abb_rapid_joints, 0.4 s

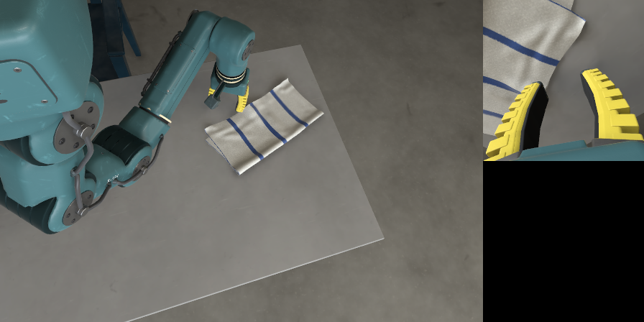R joints -43 -24 55 77 0 -108 -18, 291 183 62, 1 0 -100, -87 49 -1, 44. Torso joints 257. Camera 121 -228 817, 19 31 -93, 95 -30 10
MoveAbsJ [-42.6,-24.1,55.5,76.8,-0.4,-107.5,-18.1], vmax, fine, tool0;
g_MoveTo 44.5;
Set_torso [257.2];

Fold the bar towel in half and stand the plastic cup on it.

MoveAbsJ [-46.6,-38.5,54.8,87.7,-0.4,-103.8,-21.7], vmax, fine, tool0;
g_MoveTo 43.7;
